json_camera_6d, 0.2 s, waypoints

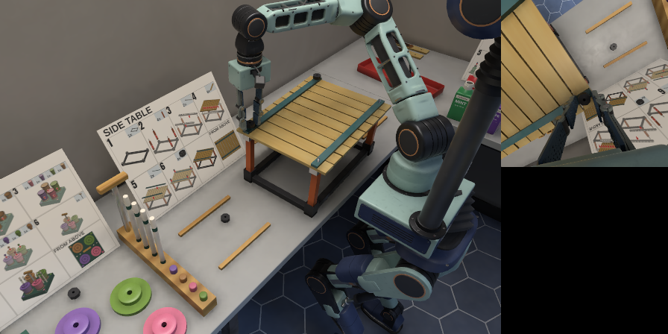R -2 -134 1114, 0 74 68, -84 37 -40, 34. Base. Camera 880, 0 -74 -67
{"arm": {"position": [-0.002, -0.134, 1.114], "rotation": [0.544, 0.568, -0.618, -0.839, 0.370, -0.399], "gripper": 0.034}, "base": [0.000, 0.000, 0.000]}

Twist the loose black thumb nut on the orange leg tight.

{"arm": {"position": [-0.003, -0.134, 1.114], "rotation": [0.852, 0.351, -0.388, -0.523, 0.581, -0.624], "gripper": 0.034}, "base": [0.000, 0.000, 0.000]}
